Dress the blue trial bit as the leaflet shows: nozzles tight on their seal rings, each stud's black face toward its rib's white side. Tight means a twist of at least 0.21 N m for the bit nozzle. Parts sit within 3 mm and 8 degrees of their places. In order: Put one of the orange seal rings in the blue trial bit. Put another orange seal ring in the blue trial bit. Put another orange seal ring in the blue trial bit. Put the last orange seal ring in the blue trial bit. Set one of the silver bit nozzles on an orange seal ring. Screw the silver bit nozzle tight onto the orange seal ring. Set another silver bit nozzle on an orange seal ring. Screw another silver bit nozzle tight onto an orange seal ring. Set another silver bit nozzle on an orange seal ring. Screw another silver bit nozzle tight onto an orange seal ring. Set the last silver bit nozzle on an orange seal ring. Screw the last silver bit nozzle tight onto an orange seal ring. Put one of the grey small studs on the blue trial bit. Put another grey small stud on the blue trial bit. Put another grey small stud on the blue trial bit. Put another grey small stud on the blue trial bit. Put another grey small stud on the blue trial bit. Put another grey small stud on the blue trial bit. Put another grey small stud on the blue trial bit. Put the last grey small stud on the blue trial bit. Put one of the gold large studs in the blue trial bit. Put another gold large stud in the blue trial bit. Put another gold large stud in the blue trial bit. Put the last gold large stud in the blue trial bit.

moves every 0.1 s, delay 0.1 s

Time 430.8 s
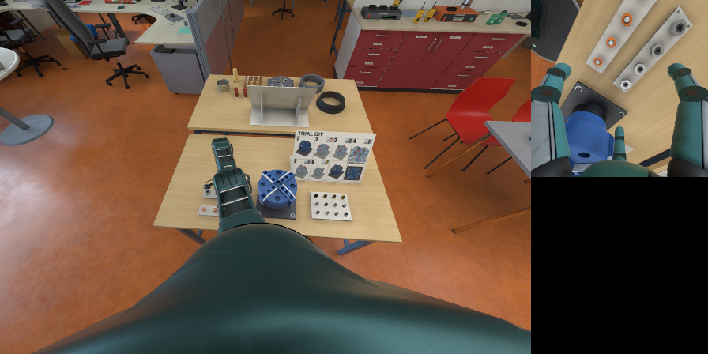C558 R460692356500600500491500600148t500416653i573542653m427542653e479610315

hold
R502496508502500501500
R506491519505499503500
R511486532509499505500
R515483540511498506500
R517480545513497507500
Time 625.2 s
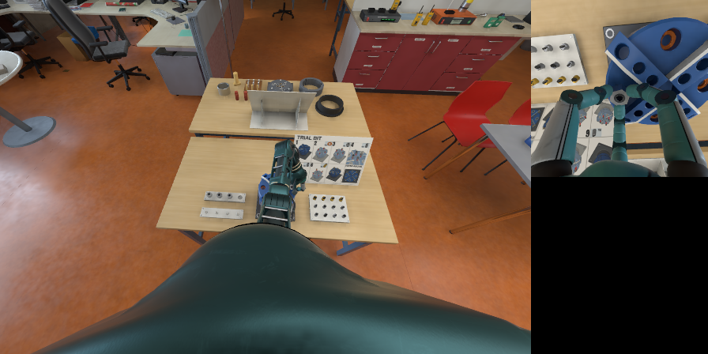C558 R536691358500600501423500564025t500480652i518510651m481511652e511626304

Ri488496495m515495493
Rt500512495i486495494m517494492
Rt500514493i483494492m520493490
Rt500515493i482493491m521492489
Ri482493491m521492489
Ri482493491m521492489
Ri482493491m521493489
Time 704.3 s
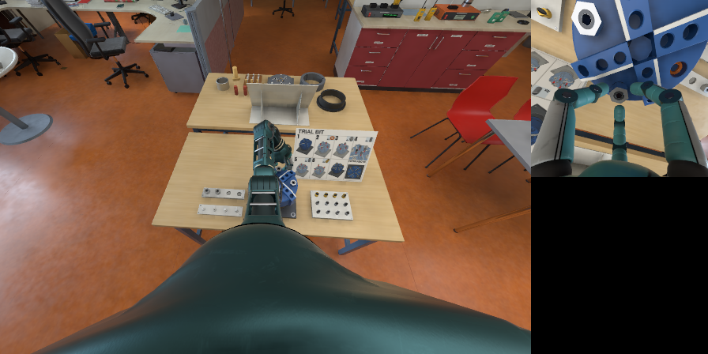C558 R519677377500600500400500509038t500473652i524514653m476514653e501618313

R500501499500481500500
R500500500500480500500
R499500499500480500500
R500500500501481500500
R500500500501481500500
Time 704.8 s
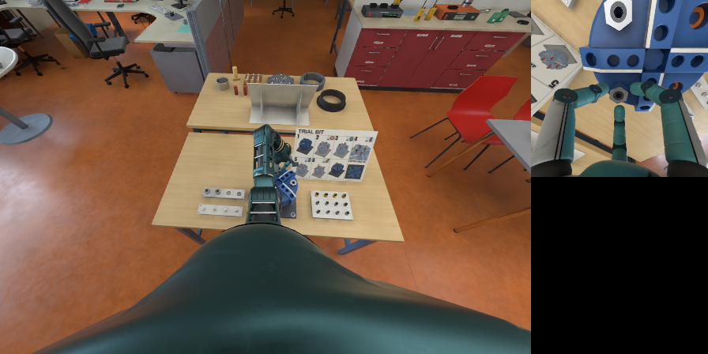C558 R519678377500600500403500474038t500473652i524514653m476514653e501624307

R500500500500481500500
R500501500500481500500
R500500500500481500500
R500500500500481500500
R500499500501481500500
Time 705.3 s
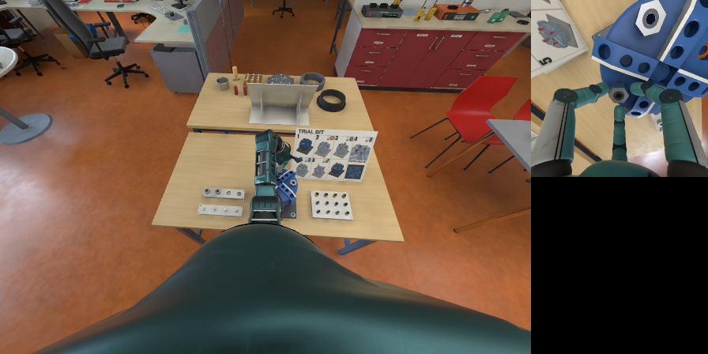C558 R519677377500600499418500443038t500473652i524514653m476514653e503628302

R500500500501481500500
R500500500500481500500
R500500500500480501500
R500500500500480501500
R501500500500481500500
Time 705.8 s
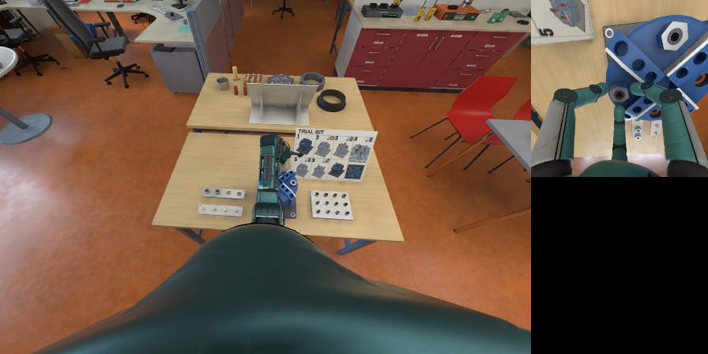C558 R519677377500600500442500418038t500473652i524514653m476514653e505631298

R500501501500482500500
R500503501500482500500
R500504500500485500500
R501504500501490500500
R501503500500494501500
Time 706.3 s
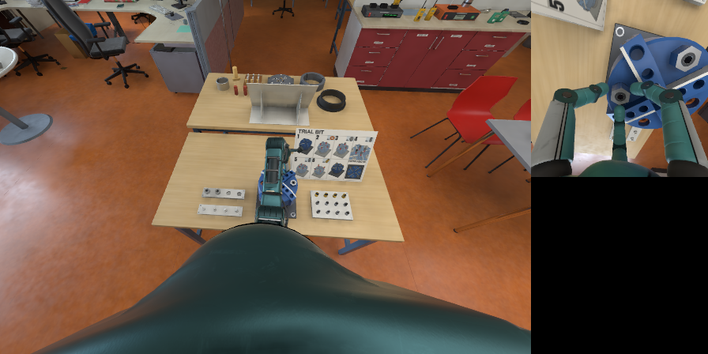C558 R519679377500600500467500406038t500473652i524514653m476514653e506632296

R500501500500496501500
R500500500500498500500
hold
hold
hold
Rt500505500i495497500m505497500
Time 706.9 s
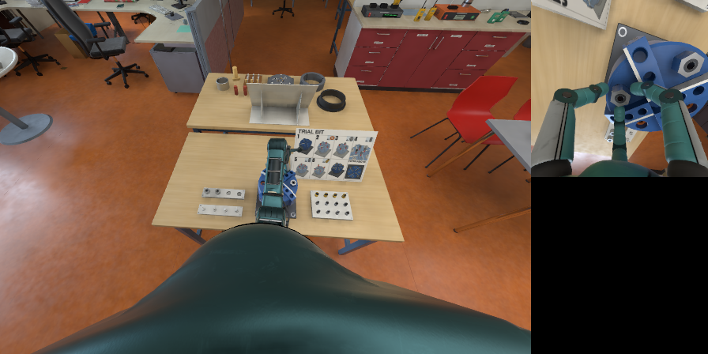C558 R519679378500600500470500405038t500473652i524514653m476514653e507632296

hold
Rt500505500i495497500m505497500
Rt500505500i498499500m505497500
Rt500505500i500500499m501500500
Rt500503499i495497498m505497498
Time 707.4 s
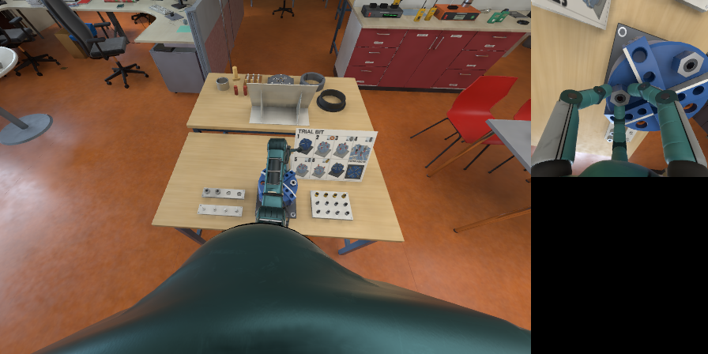C558 R519679378500600500470500405028t500479653i520512653m481511654e507632296

Rt500507496i487493494m512493494
Rt500510495i483491493m516491492
R500500500500502500500m515492492
R500500500500506500500
R500500500500511500500t500510495m515492492
R500500500500515500500i485492492
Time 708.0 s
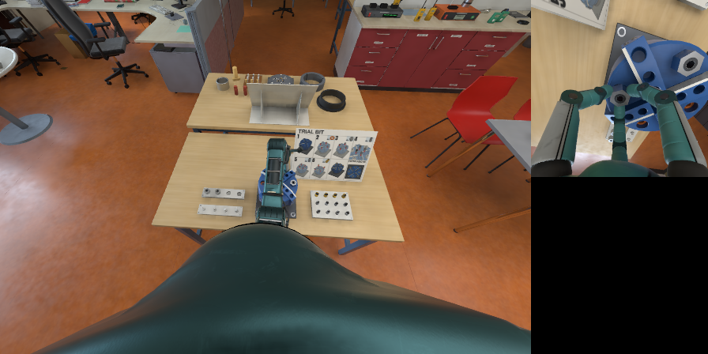C558 R519679377500600500465500406025t500480652i518511653m482510652e506632296

R500500500500518500500t500511495i485491492m515491492
R500500500500519500500i484491492m516491492
R499500500500519500500
R499499500500519500500m516491491
R499499499500519500500t500512495i483491491m517491491
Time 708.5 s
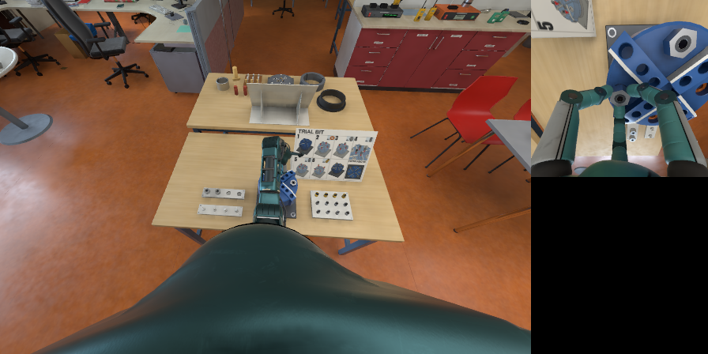C558 R519679378500600500437500422024t500480652i518511652m482510652e504631299

R499499499500519500500t500513494i481490490m518490490
R499499499500519500500t500514493m519489489
R499499499500519500500
R499500499500520500500
R499500499500519500500
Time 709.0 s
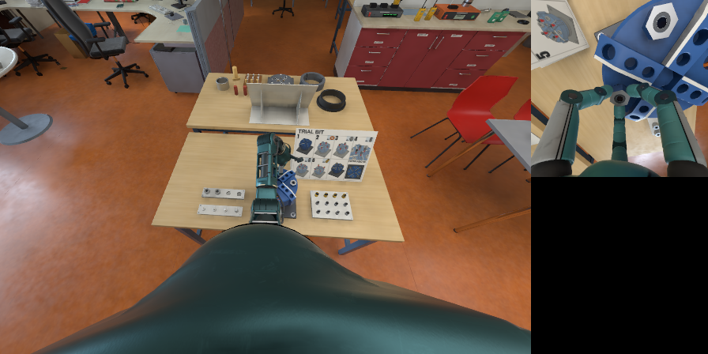C558 R519679377500600500415500448024t500480652i518510652m482510652e502628302

R499500499500519500500
R499500499499519500500
R499500500499519500500
R499499500499519500500
R499499500500519500500
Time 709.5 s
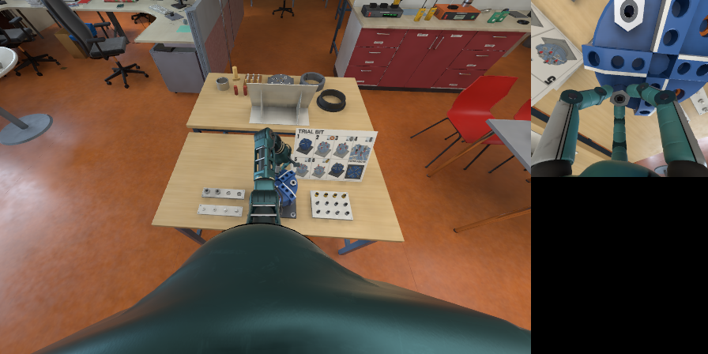C558 R519679377500600500402500479024t500480652i518510652m483510652e501623308

R499499500500519500500
R499499500500519500500
R499499500500519500500
R498499500500519500500
R498499500500520500500
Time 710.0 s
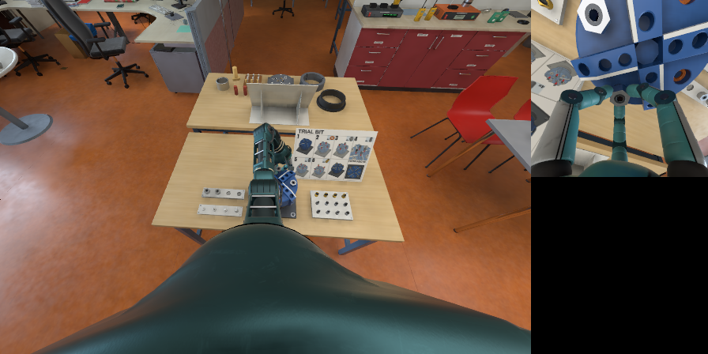C558 R519679377500600500401500513024t500480652i518510652m483510652e501617314

R498499500500519500500
R499499500500519500500
R499499500500517501500
R499499500500515501500
R499499500499511500500
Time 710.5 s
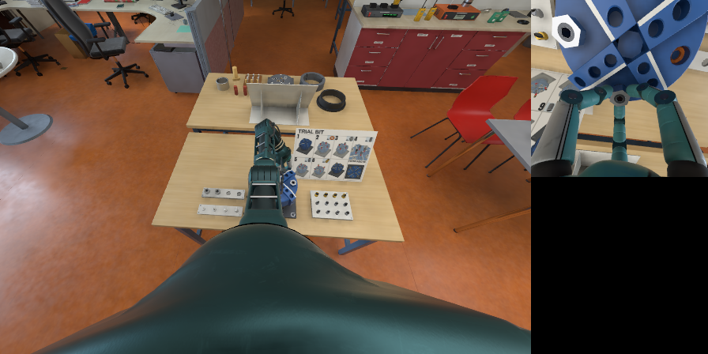C558 R519679377500600501410500544024t500480652i518510652m483510652e502608320

R499499500499507500500
R499499500500504500500
hold
hold
R499498500t500511496i486492493m514492493
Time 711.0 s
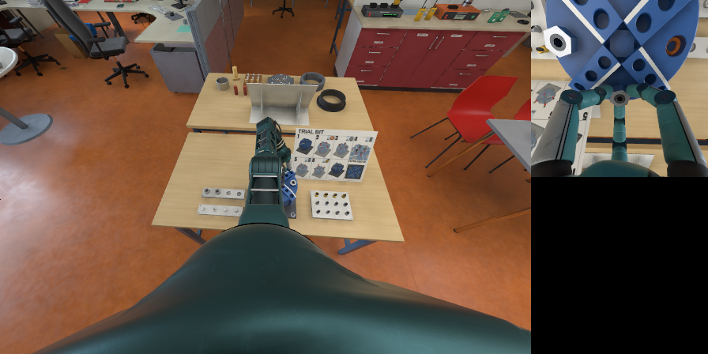C558 R519679377500600500415500553024t500480652i518510652m483510652e503604323

R499496501t500504499i495497498m505497498
R499494500500496500500t500499500i501500500m499500500
R499492500500491500500
R499494499500486500500t500499499i501501500m498501500
R499498499500483500500t500499499i502501499m498501499
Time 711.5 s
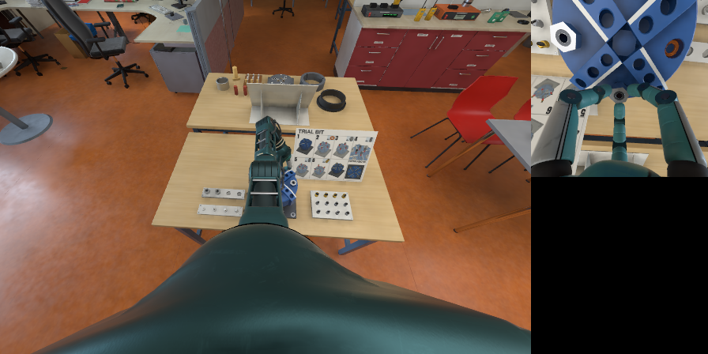C558 R519677377500600500411500546027t500478652i519511653m482511652e502607321

R500501500500481500500t500495500i505503500m495503500
R501501501500480500500
R501501500500481500500
R500501499500481500500
R500501499500481500500t500499500
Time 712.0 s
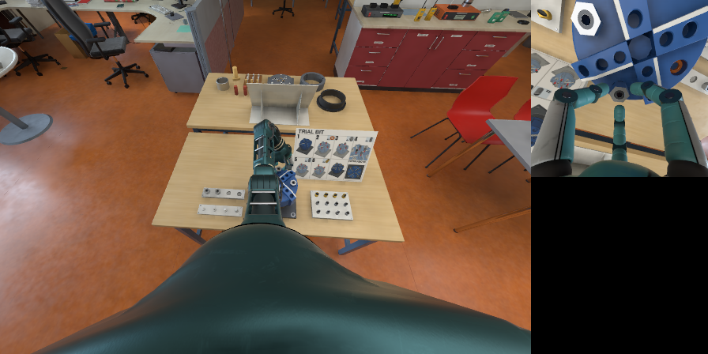C558 R519677377500600500401500514037t500473652i524514653m477513652e501616314

R500500499500481500500
R500500500501480500500
R500500500501480500500
R500501500500481500500
R500500500500481500500
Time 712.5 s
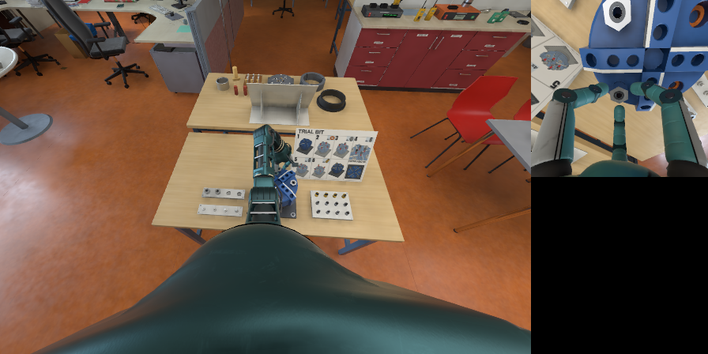C558 R519677377500600500402500479038t500472652i524514653m477514652e501623308

R500500500500481500500
R500500500500481500500
R500500500500481500500
R500500500501480500500
R500500500501480500500
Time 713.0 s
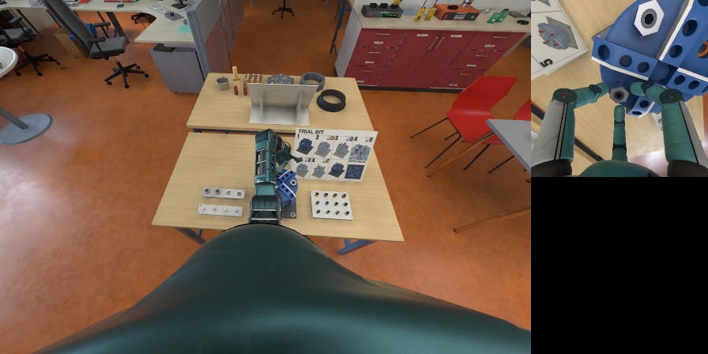C558 R519677377500600500417500444038t500472652i524514653m477514652e503628302

R500500500500481500500
R500500500500481500500
R500501501500481501500
R500502500500481501500
R500502500500483500500
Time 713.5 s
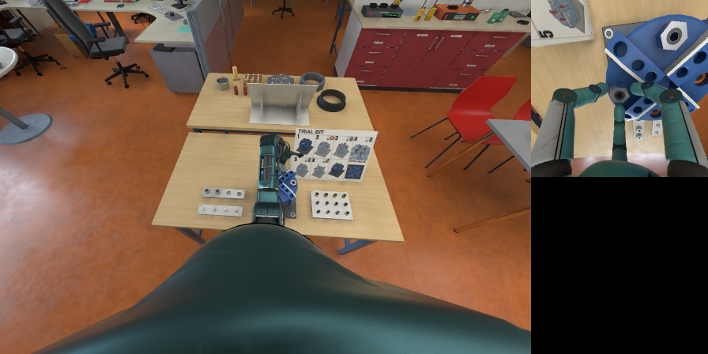C558 R519678377500600500438500422038t500472652i524514653m477514652e504631299

R500503500501487500500
R500504500500491500500
R500504500500495500500
R500502500500497500500
hold
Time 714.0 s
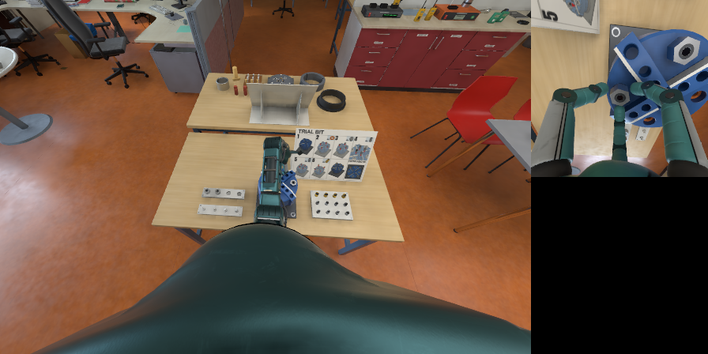C558 R519679377500600500453500412038t500472652i524514653m477514652e505632297

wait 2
Rt500504500i496497500m504498500
hold
Rt500504500i495497500m504498500
Rt500504500i495497500m504498500
Rt500504500i499500500m504498500
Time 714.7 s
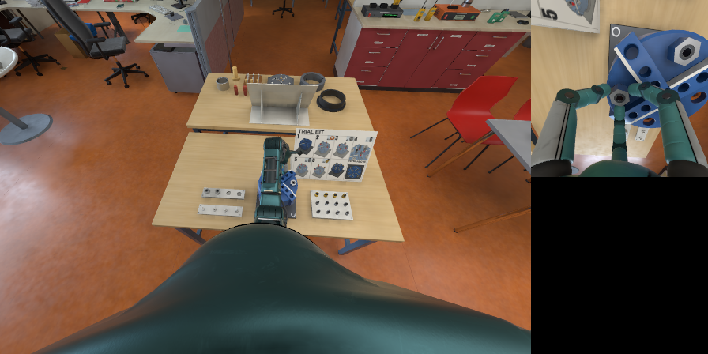C558 R519679377500600500454500411030t500477652i520512653m480511652e505632297

Rt500499500m502499500
R500500500500501500500t500505498i491495496m507496497
R500500500500505500500t500510496i485491493m512493494
R500500500500510500500t500511496i485491493m513492493
R500500500500515500500t500510496
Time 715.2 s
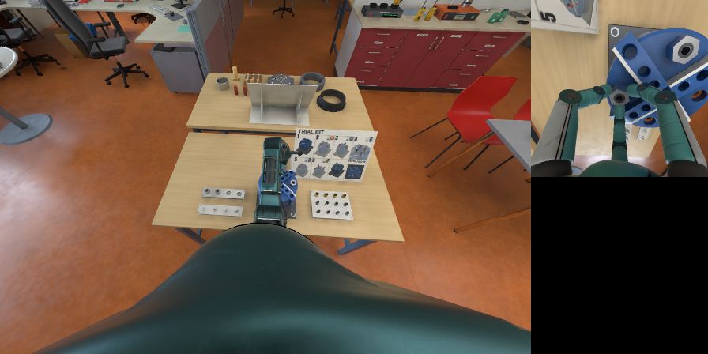C558 R519679377500600500447500415025t500479652i518510652m482510652e505632297

R500500501500518500500
R499501501500519500500
R499501501500519500500
R499500501500519500500t500510495i485491492m514492492
R499500500500519500500t500512494i483490491m516491491
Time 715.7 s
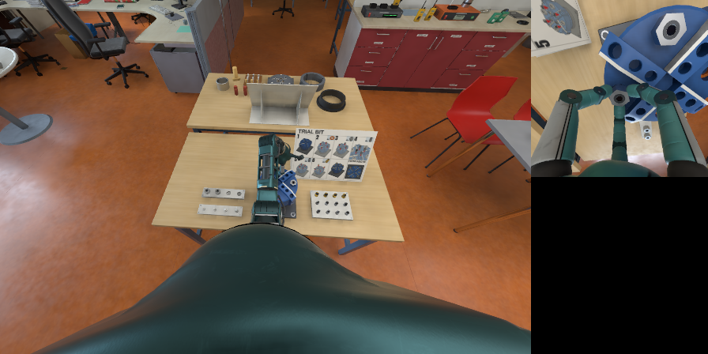C558 R519679378500600500423500436024t500479652i518510652m483510652e503629301

R499500500500518500500t500513494i481489490m518490490
R499499500500518500500
R499499500500519500500
R499500500500519500500i482490490
R500500500500519500500
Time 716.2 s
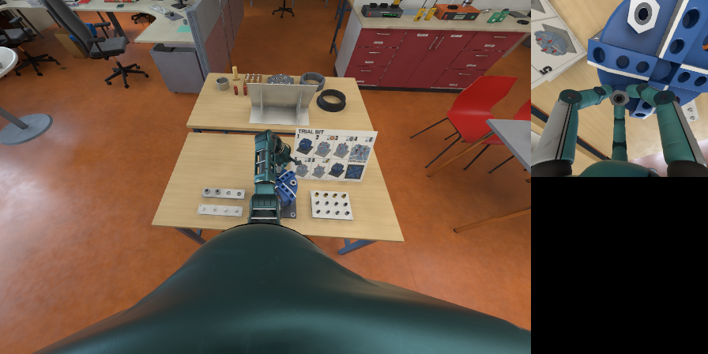C558 R519680377500600500406500465024t500479652i517510652m483510652e502626305

R500500500500519500500
R499500500500518500500t500511495i485491492m515491492
R499500500500518500500t500509496i488493494m512493494
R499500501499519500500
R499500501499519500500t500511496i486492493m514492493
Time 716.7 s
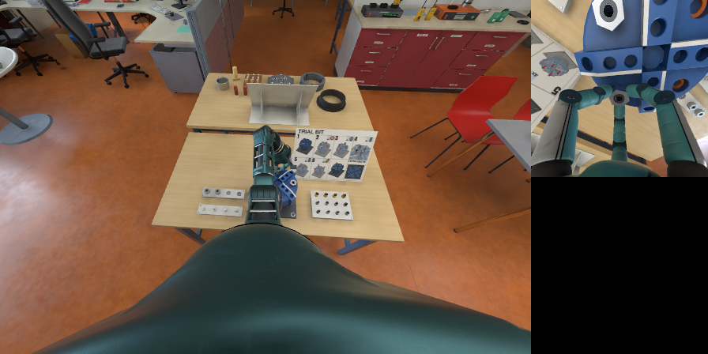C558 R519680377500600501400500494024t500479652i517510652m483510652e501622309

R499500500500519500500t500510496i487492493m513492493
R499500500500518500500t500512495i485491492m514491492
R500499500500518500500t500513494i483490491m516490491
R500499501500519500500t500514493i482489490m517490490
R500499501500519501500t500512495i485491492m514491492
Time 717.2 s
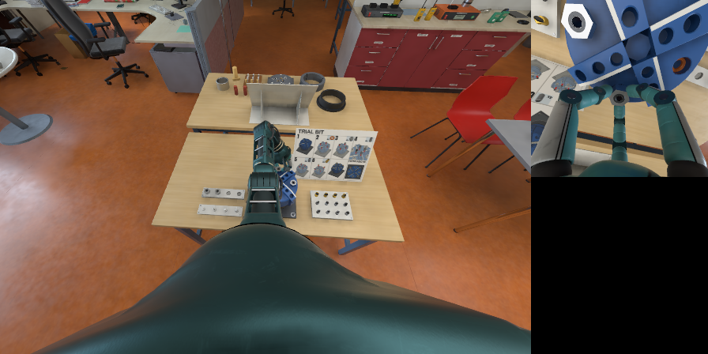C558 R519680377500600500405500530024t500479652i517510652m483510652e502613317

R500499501500517501500t500510496i487492494m512492494
R500499501500514500500t500511495i485491492m514491492
R500499500500511500500t500513494i483490491m516490491
R500499500500508500500t500514494i482489490m517490491
Rt500512495i485491492m514491492
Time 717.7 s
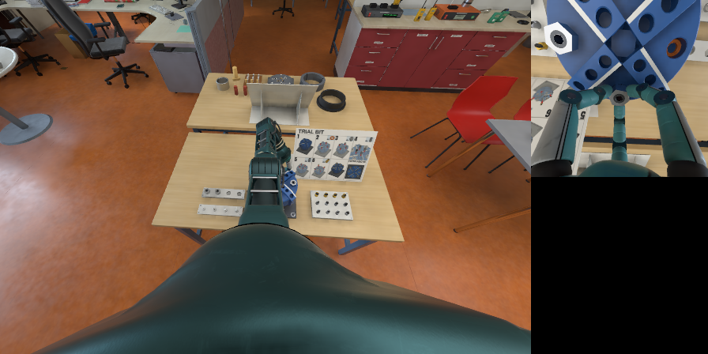C558 R519680377500600500414500551024t500479652i517510652m483510652e503605322

R500499500500502500500t500509496i488492494m511493494
Ri488492494m511493494
R500499500500500500500i488492494m511492494
Ri488492494m511492494
Rt500505498i494496497m506496497
R499497500t500501500i499500500m500500501
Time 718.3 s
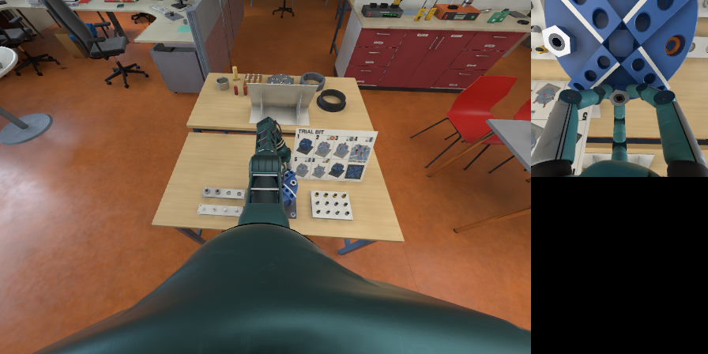C558 R519679377500600500415500553024t500479652i517510652m483510652e503604323

R499495500500498500500t500499500i501500500m499500500
R499494500500494500500t500499500i501501500m499501500
R500495499500489500500t500498499i502501499m498501499
R500497499500484500500t500498499i502501499m498501499
R500500499500481500500t500497500i503502500m497502500
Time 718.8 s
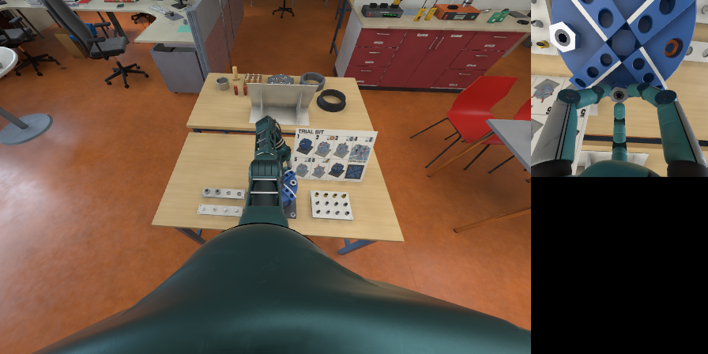C558 R519677377500600500410500544029t500476652i519511652m481511652e502610319

R500501500500480500500i504502500m496502500
R500501500500480500500
R500501500500480500500t500499500i502501500
R499501500500481500500
R499500500501481500500
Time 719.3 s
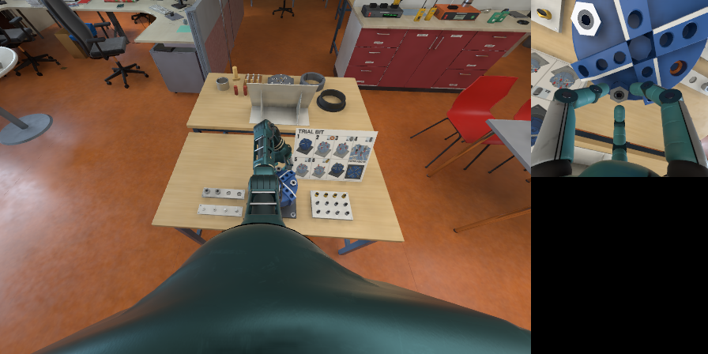C558 R519678377500600500400500510037t500473652i523514652m477513652e501618313

R500500500501480500500
R501500499500480500500
R501500499500480500500
R501501499500480500500
R501501500500481500500
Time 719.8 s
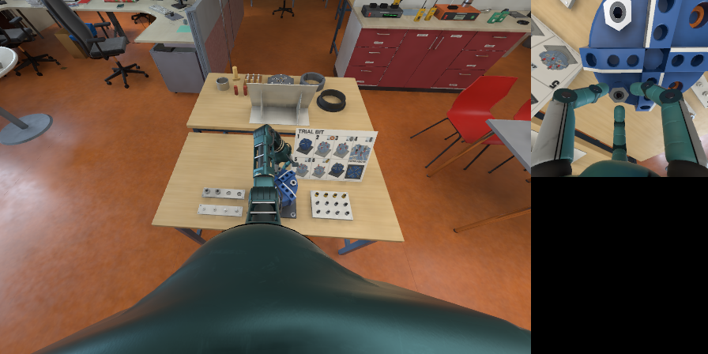C558 R519677377500600500403500474038t500473652i524514652m476514652e502625306

R500500501500481500500
R500500500501480500500
R500500500501480500500
R500500500500481500500
R500499500500481500500
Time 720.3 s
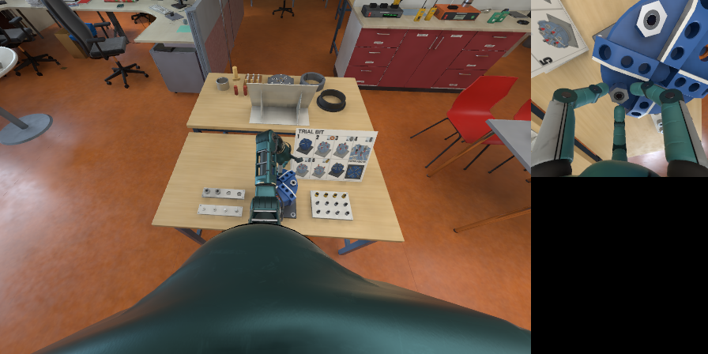C558 R519678377500600500416500446038t500473652i524514652m476514652e503628302

R500500499500480500500
R500499500500480500500
R500499500500480501500
R500500500500481501500
R500501500501481500500
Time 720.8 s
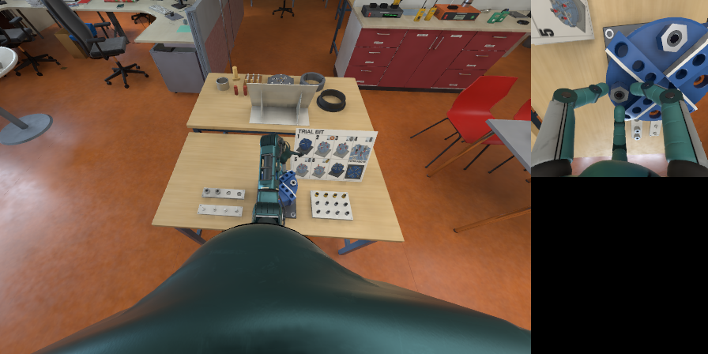C558 R519677377500600500443500418038t500473652i524514652m476514652e505631298

R500502500501481500500
R500503500500484500500
R500504500500489500500
R500504500500493500500
R500503500500495500500
